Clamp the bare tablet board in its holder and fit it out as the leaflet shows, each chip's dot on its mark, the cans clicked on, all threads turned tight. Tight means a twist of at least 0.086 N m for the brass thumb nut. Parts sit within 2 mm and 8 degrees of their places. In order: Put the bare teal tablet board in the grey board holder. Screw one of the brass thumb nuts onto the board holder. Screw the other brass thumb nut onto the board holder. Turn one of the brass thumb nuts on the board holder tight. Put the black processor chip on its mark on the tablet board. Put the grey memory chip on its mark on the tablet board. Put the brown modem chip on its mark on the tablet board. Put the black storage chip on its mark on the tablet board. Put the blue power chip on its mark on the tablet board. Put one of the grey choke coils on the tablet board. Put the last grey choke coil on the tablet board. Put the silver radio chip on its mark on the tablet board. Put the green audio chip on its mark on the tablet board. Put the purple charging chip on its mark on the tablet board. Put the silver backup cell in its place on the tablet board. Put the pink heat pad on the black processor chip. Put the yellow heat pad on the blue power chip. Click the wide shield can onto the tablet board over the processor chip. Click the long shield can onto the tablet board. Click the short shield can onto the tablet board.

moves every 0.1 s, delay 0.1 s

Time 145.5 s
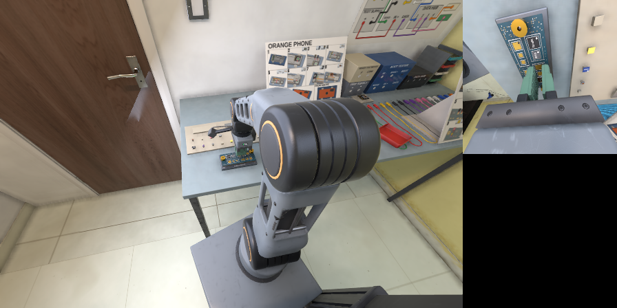C550 R508630358500600500480500598011e520538286 E473551

R500505500
R500502500
hold
hold
R500500500500500500505
hold
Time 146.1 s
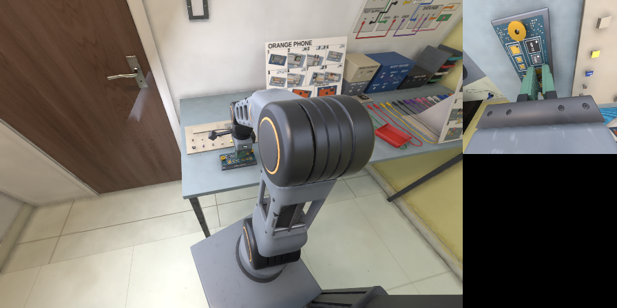C550 R508632358500600500480500598011e520538286 E473551

hold
hold
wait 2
R500496500
R498492501500502500500
R486491505500512500500
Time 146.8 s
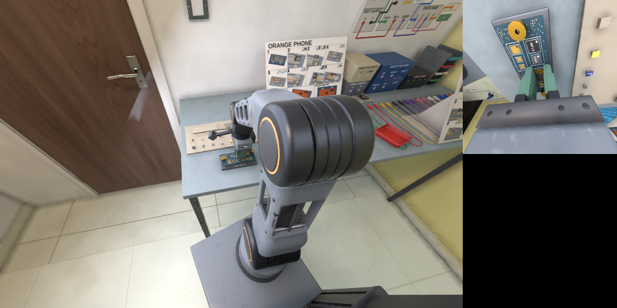C550 R508631358500600500480500598016e520538286 E473551

R473494509500525500505
R459497513500537500500
R452498514500545500500
R446498516500550500500
R442498518500554501500
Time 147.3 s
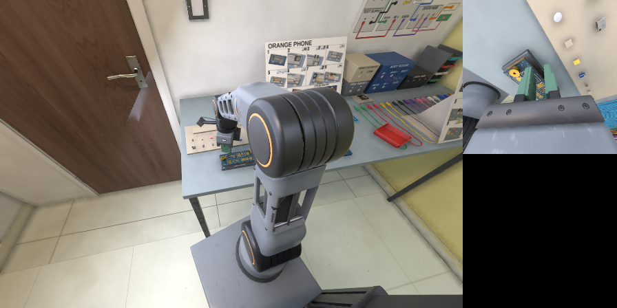C550 R486628365501600500546500589021e515539295 E473551

R443499518500553501500
R447500516500550501500
R455500514500542501500
R464499511500533501500
R479500507500519500500
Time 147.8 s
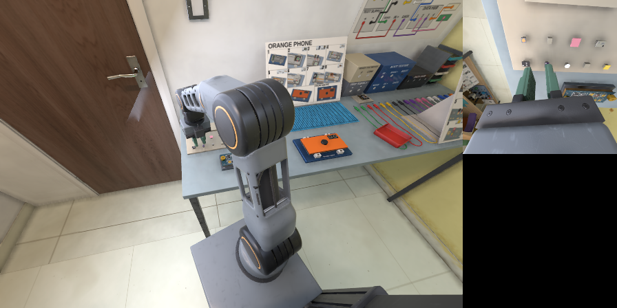C550 R461628373500600500596500528021e504545306 E473551

hold
hold
hold
hold
hold
R500507500
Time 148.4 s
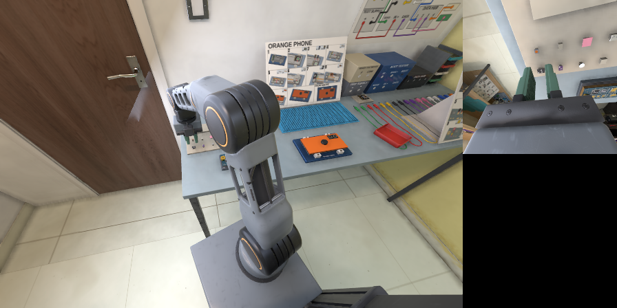C550 R459628373500600500597500523021e502546308 E473551

R500514500
R500515500
R500512500
R500508500
R500505500
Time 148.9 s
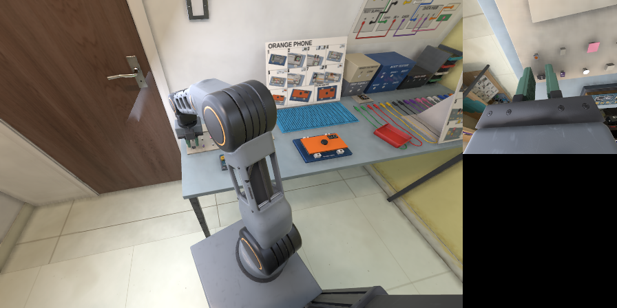C550 R459634373500600500597500523021e501547309 E473551

R500502500
hold
hold
R500498500
R500496499
R500498499
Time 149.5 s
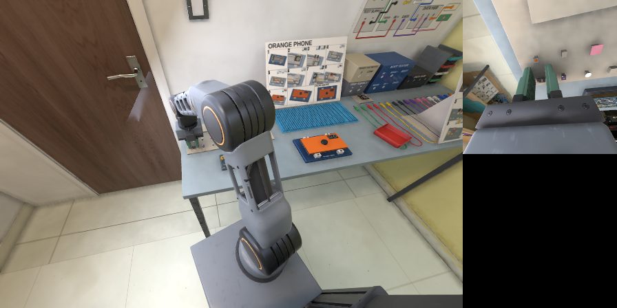C550 R459634373500600500597500523021e501547309 E473551

R500502500
R500503501
hold
hold
R500498500
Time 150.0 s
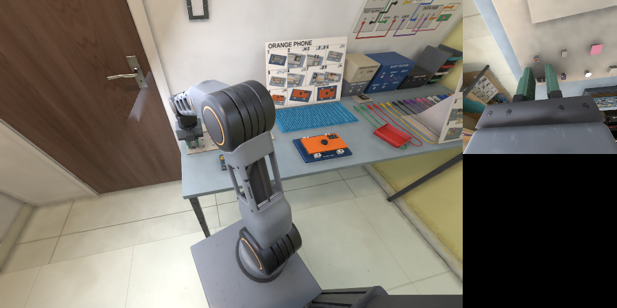C550 R459634373500600500597500523021e501547309 E473551

R501497500
R500499500
R500503500
hold
hold
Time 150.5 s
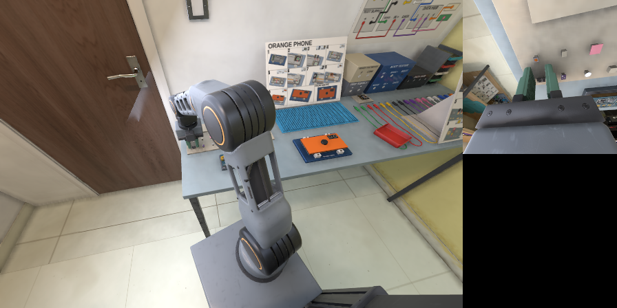C550 R459635373500600500597500523021e501547309 E473551

hold
R500500500500500500491
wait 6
R500500500500500500497
hold
hold
R500492500500510501496
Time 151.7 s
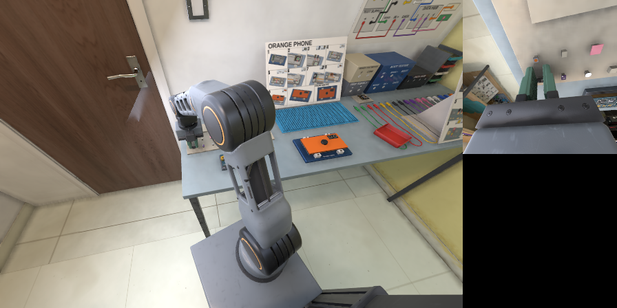C550 R459635373500600500597500523014e501547309 E473551

R502485499500521501509
R514486496500530500500
R529493492500536499500
R543497488500541500500
R551497485500544500500
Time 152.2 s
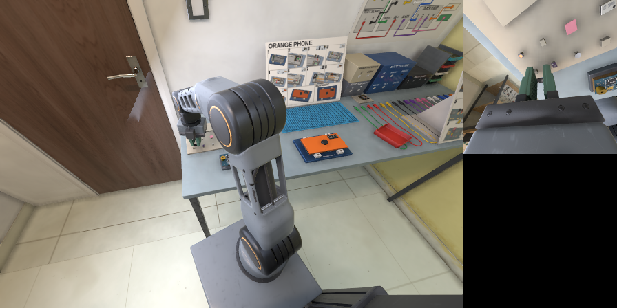C550 R467630371500600500597500476015e508543303 E473551

R557498484500546500500
R560498483499546500500
R559499483499543500500
R556499484500540499500
R548499486500534499500
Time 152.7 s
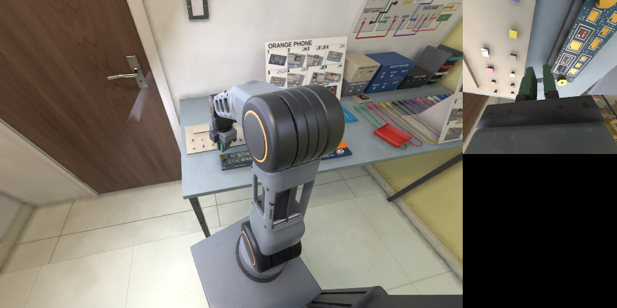C550 R497629362499600500550501413015e519538289 E473551

R537500489499526499500
R521500494499514499500
R508500499500505499500
hold
hold
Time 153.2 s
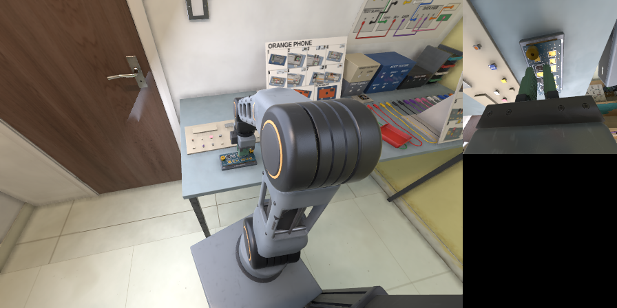C550 R510629358500600500520500402015e521538285 E473551

R500505500
R500509500
R500508501
R500505501
hold
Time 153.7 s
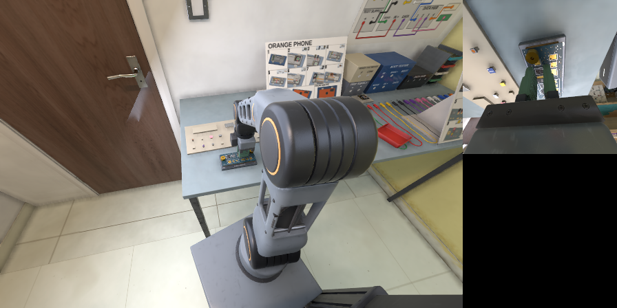C550 R510631358500600500520500402015e520538286 E473551

hold
hold
R500498499
hold
hold
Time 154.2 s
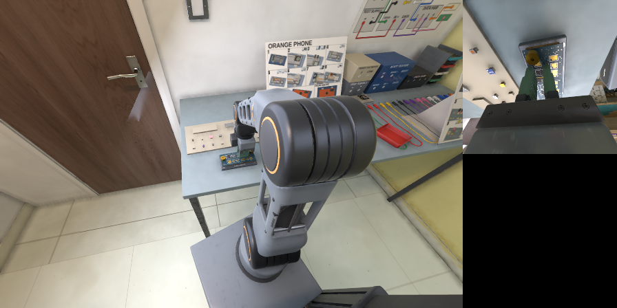C550 R510631358500600500520500402015e520538286 E473551

R500502500
hold
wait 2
R500500500500500500514
R500500500500500500504
hold
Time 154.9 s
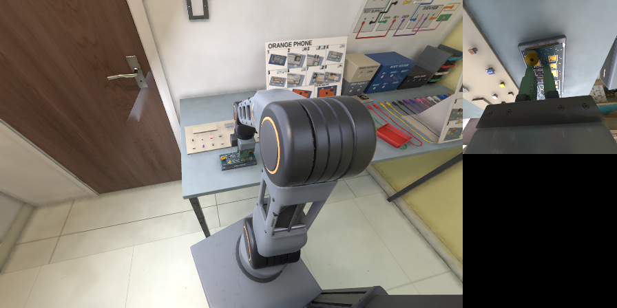C550 R510632358500600500520500402015e520538286 E473551

hold
hold
hold
hold
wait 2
R500495500
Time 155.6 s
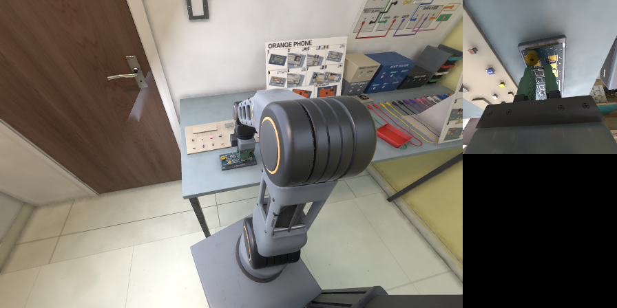C550 R510632358500600500520500402019e520538286 E473551

R500491501500496500500
R500488506500480500500
R499487513500461500500
R499485521500448500500
R500485526500443499500
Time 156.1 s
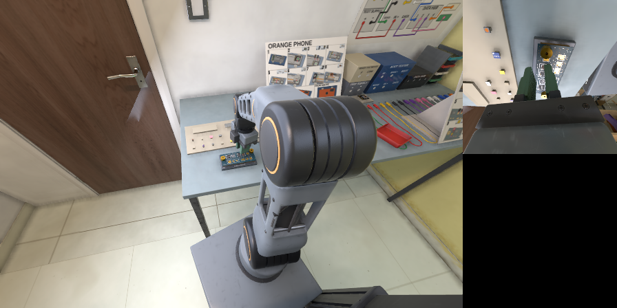C550 R510626363500600500563501422019e520538288 E473551

R500487529500440499500
R499489529500441500500
R499492526500444500500
R499495521500451500500
R500497512500469500500
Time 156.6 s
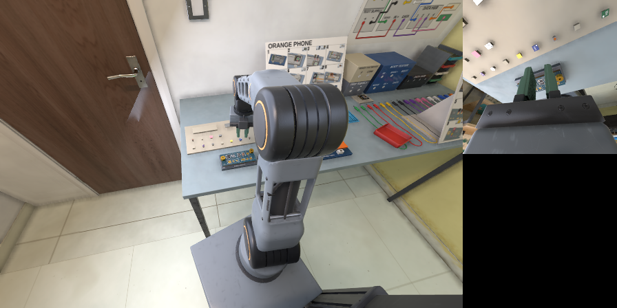C550 R510620377500600500599500512019e519540298 E473551

R500499504500488500500
hold
hold
R500511500
R500522500
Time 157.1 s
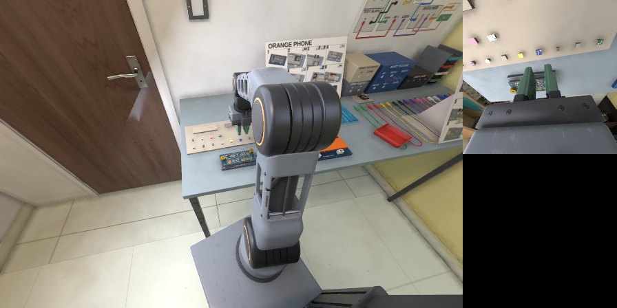C550 R510622378500600500597500523019e519540300 E473551

R500528500
R500526500
R500520500
R500514500
R500508500
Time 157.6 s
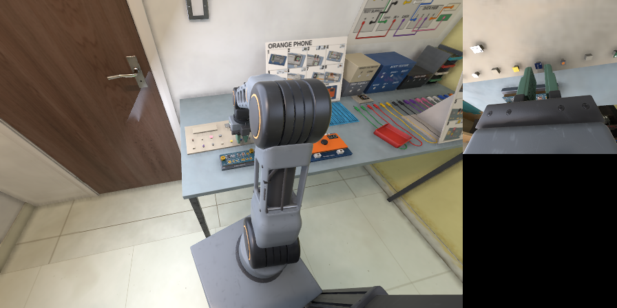C550 R510633378500600500597500523019e518542304 E473551

R500505500
hold
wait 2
R500500500500500500491
hold
hold
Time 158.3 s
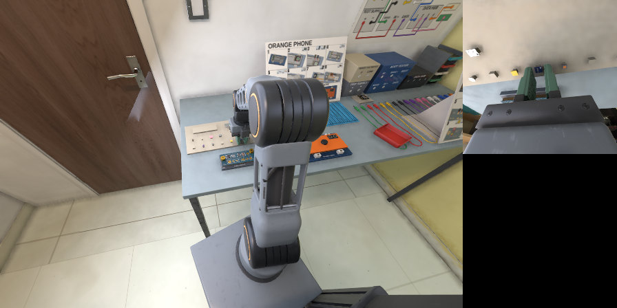C550 R510635378500600500597500523014e518542305 E473551

hold
hold
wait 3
R500486500
R499475498500497500500
R496478489501481500500
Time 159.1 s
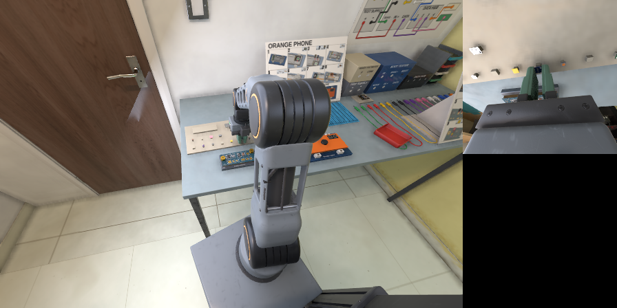C550 R509630378500600500597500524011e519541303 E473551

R493490479500462500500
R490498469500450500500
R487501462500444500500
R486502458500441500500
R487503460500441500500
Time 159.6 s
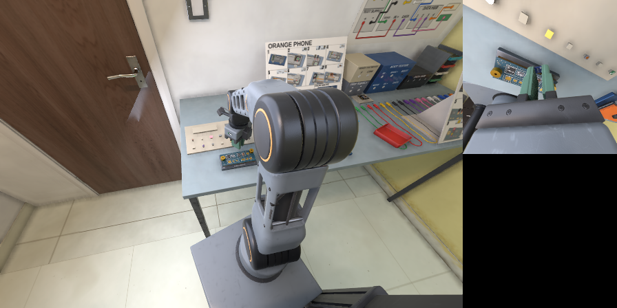C550 R503628359500600501534500594011e520538288 E473551

R489503466500445500500
R491503473499453500500
R494502484499471500500
hold
hold
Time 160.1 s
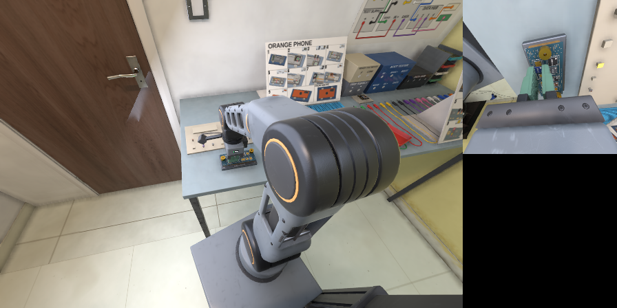C550 R500629350500600500479500598011e521537279 E473551

hold
R501504500
R501508500
R500508500
R500505500
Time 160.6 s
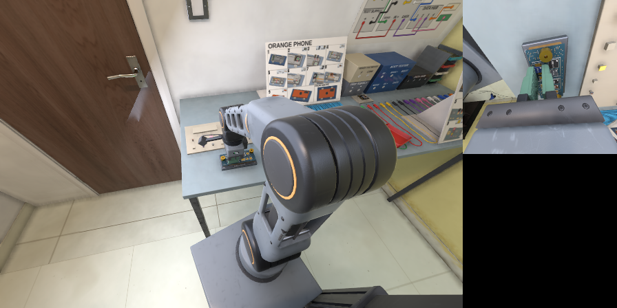C550 R500631350500600500480500598011e521537280 E473551

R500502500
hold
hold
R500500500500500500505
hold
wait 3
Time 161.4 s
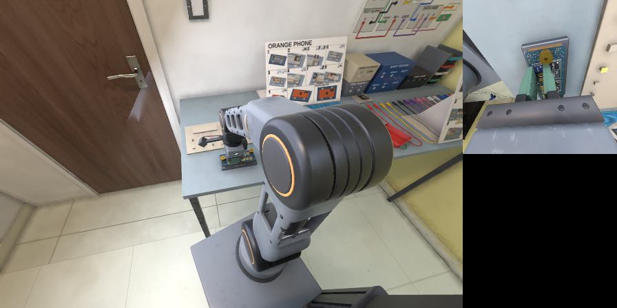C550 R500632350500600500480500598016e521537281 E473551

hold
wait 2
R500495500
R501491502501503500500
R507491514501519500500
R513494528500537500500
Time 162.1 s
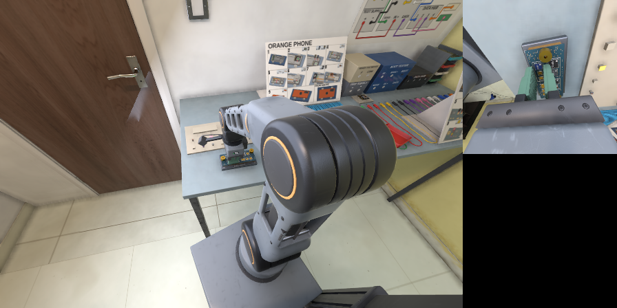C550 R500629351500600501484499599016e521537281 E473551

R519497542499550500500
R524497549500556500500
R526498553500559500500
R526498553500559500500
R522499546500555500500
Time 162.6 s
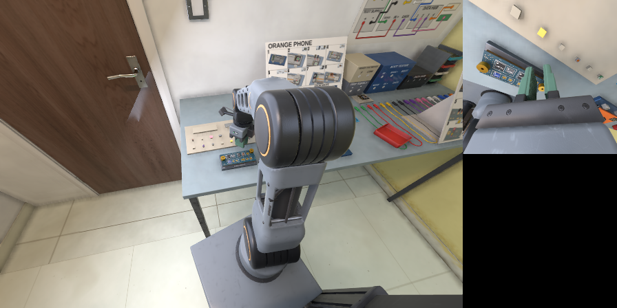C550 R512628374500600500571500571016e520541300 E473551

R518499537500547499500
R510500520501528499500
R504500508501511500500
R500499500
hold
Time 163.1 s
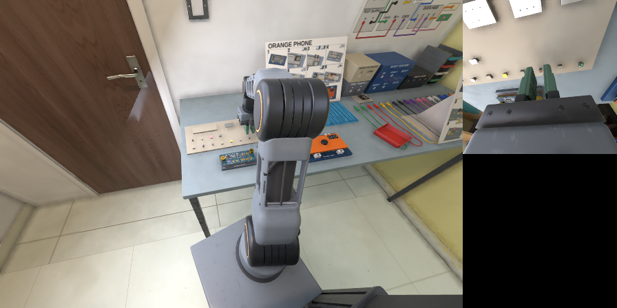C550 R518627387500600500598500522016e521544309 E473551

hold
hold
R500508500
R499514500
R499515500
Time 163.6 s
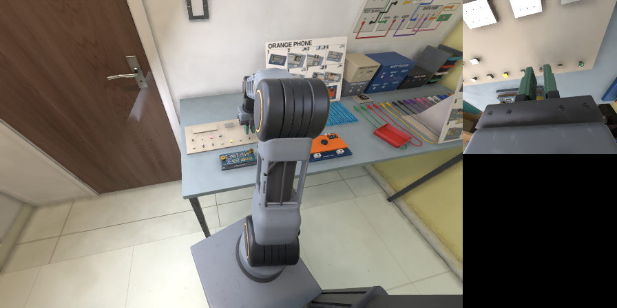C550 R518630386500600500597500522016e521544309 E473551

R500512500
R501509500
R500505500
hold
hold
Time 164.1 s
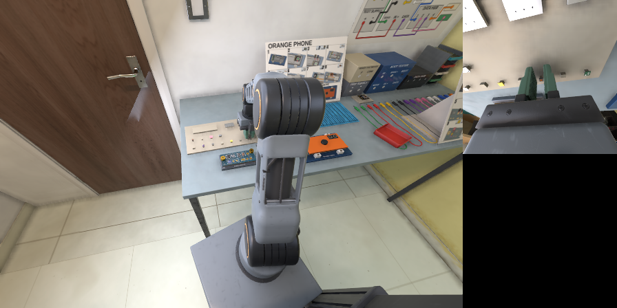C550 R518634386500600500597500523016e520545311 E473551

hold
R501498500
R501497500
R501499501
R500502500
R500503500
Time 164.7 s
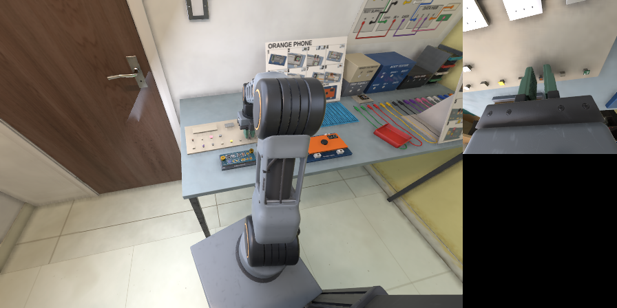C550 R518634387500600500597500523016e521545311 E473551

hold
hold
hold
R500500500500500500491
hold
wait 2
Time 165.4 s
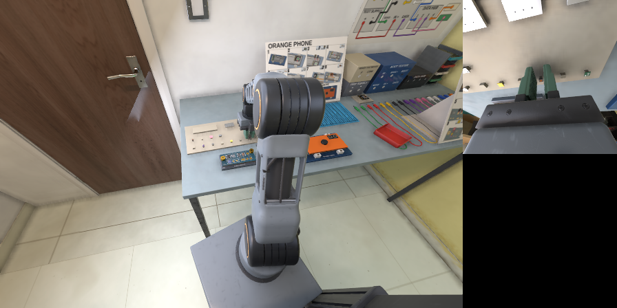C550 R518634387500600500597500523008e521545311 E473551

hold
hold
hold
R500500500500500500497
hold
hold
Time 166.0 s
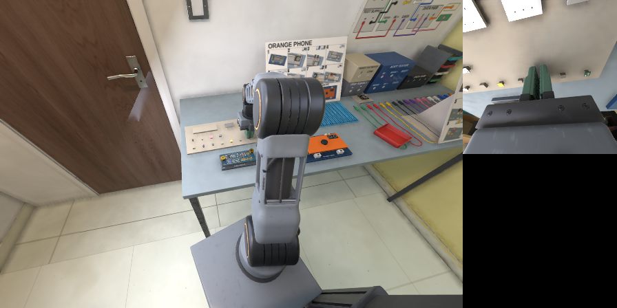C550 R518634387500600500597500523006e521545311 E473551

R497486492500520500509
R493474482500541500500
R487472465500554500500
R482483452499557500500
R479496444499559500500
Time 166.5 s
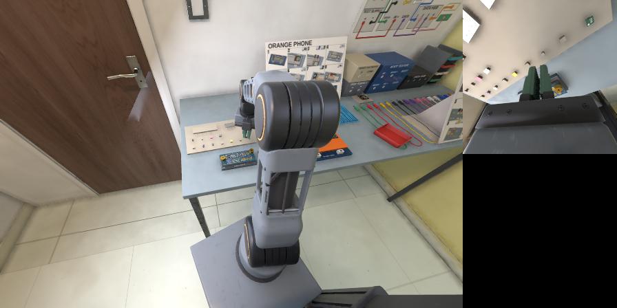C550 R512624371500600501584500446006e520540296 E473551

R478506442499559501500
R481510449500557501500
R485509460499550501500
R491506477499531500500
R497503492499512500500
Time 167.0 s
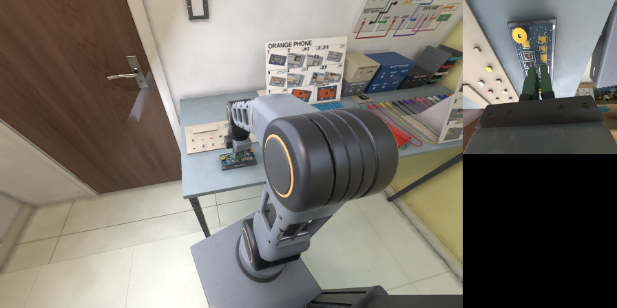C550 R504628351500600500522500403007e521537279 E473551

hold
hold
R500505500
R500510500
R500510500
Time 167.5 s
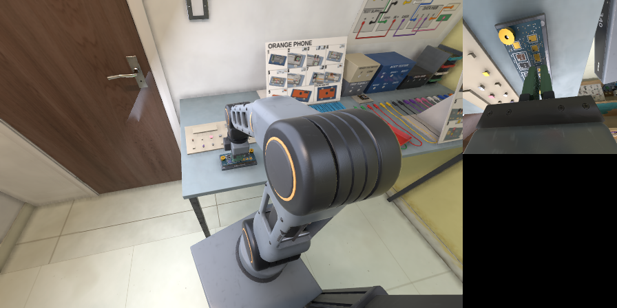C550 R504630351500600500520500402007e521537280 E473551

R500506500
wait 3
R500500500500500500514
R500500500500500500504
hold
hold
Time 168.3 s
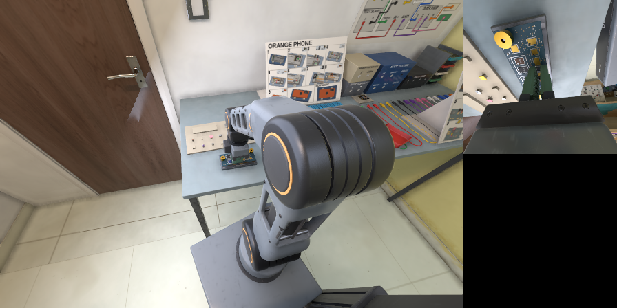C550 R504632351500600500520500402010e521537280 E473551

hold
hold
hold
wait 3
R500496500
R498491501
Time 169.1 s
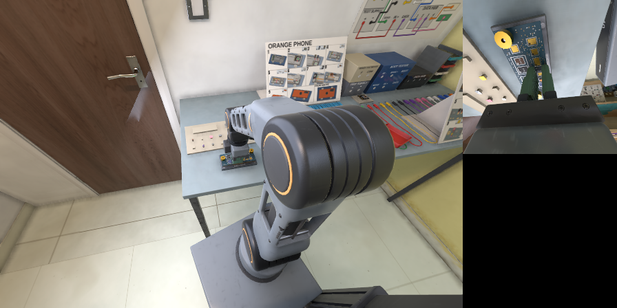C550 R504631351500600500520500402011e521537280 E473551

R489487508
R477486516500499500504
R465489525
R457494530
R450498534
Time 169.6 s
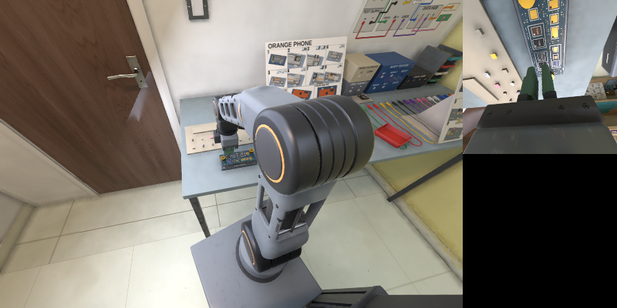C550 R491625360500600500521500402013e517538289 E473551

R447501536500499501500
R448503535
R452505533
R459504529
R468504523
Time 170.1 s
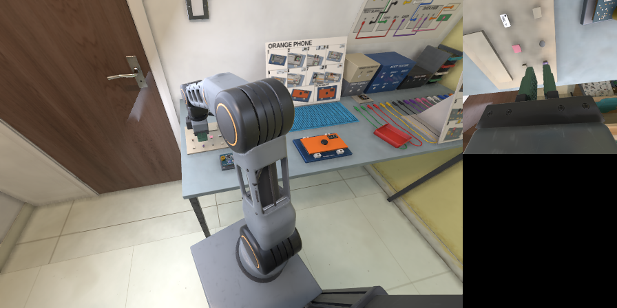C550 R466627378500600499522499402015e505546309 E473551

R481502513
hold
hold
hold
R500507501
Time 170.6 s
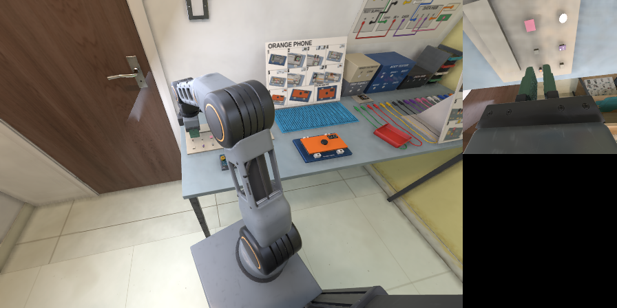C550 R461627381500600500522500402015e502548312 E473551

R500514501
R500516501
R500512500
R500507500
R500505500
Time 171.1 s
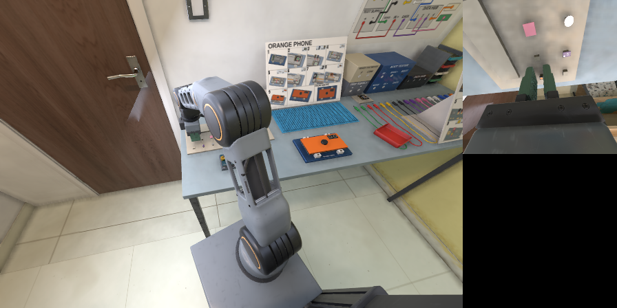C550 R461634381500600500522500402015e501549314 E473551

hold
hold
hold
R501498499
R501496499
R500499500
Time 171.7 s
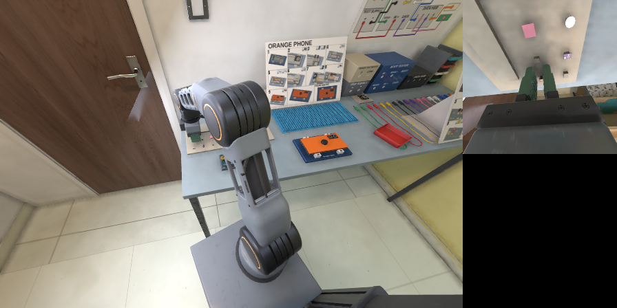C550 R461634381500600500522500402015e501549314 E473551

R499502501
R500503500500499499500
hold
R500500500500500500500
hold
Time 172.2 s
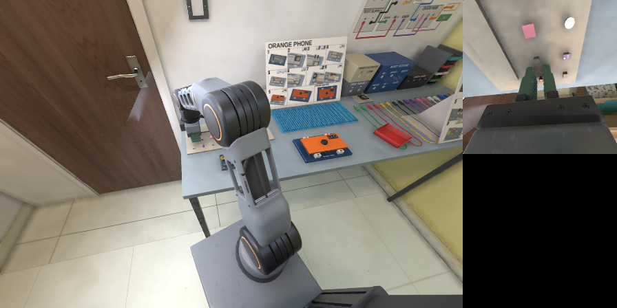C550 R461634381500600500522500403015e500549314 E473551

R500500500500500500492
hold
hold
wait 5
R500496500500500500496
R502492499
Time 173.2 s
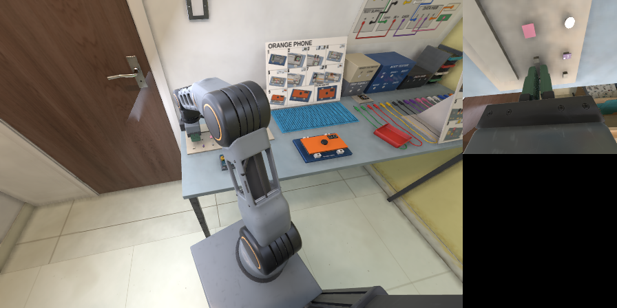C550 R461634381500600500523500403006e500549314 E473551

R513491492
R527493483500501500509
R540494475
R548495471500501500500
R553496467
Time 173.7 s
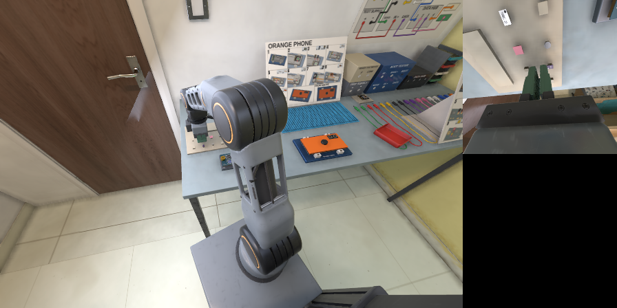C550 R474630373500600500522500402006e510542303 E473551

R555496465
R555496466
R551497468499501499500
R544498472
R535499477
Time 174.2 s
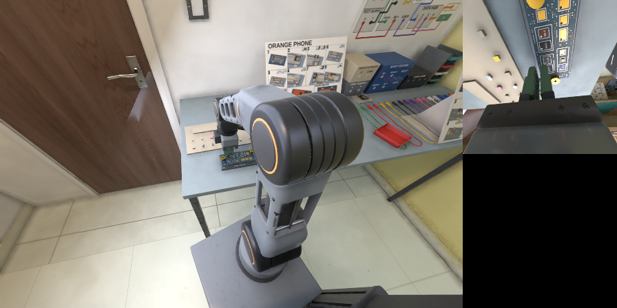C550 R500628356500600500521500402007e520537282 E473551

R520499488
R507500496
hold
R500500500500500500500
R500501500
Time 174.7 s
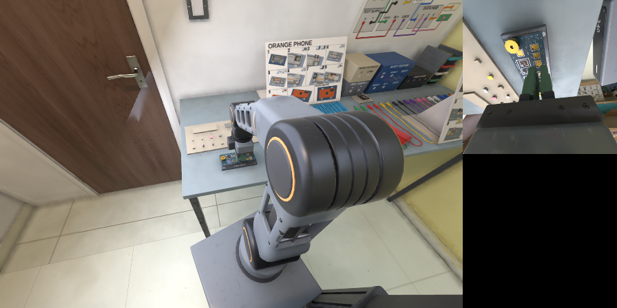C550 R508628352500600500521500402007e521537278 E473551

R500505500
R500510500
R500509501
R500506500
R500502500
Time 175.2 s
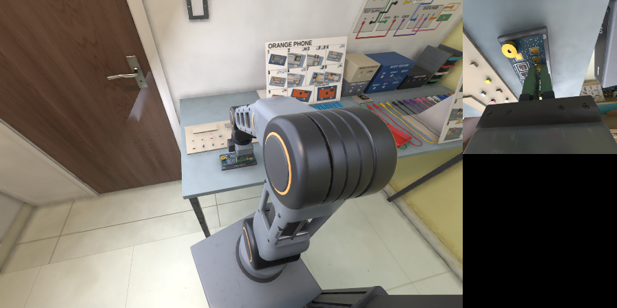C550 R508632352500600500520500402007e521537280 E473551

hold
hold
R500500500500500500514
R500500500500500500504
hold
hold
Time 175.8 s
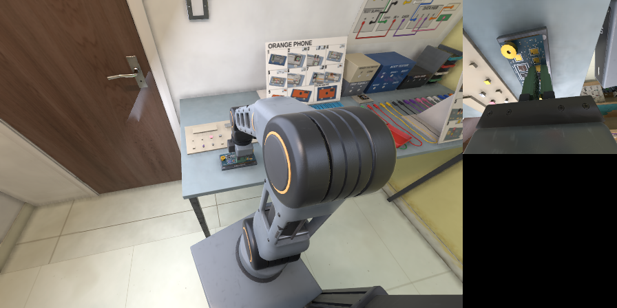C550 R508632352500600500520500402015e521537280 E473551

hold
hold
hold
hold
R500492500
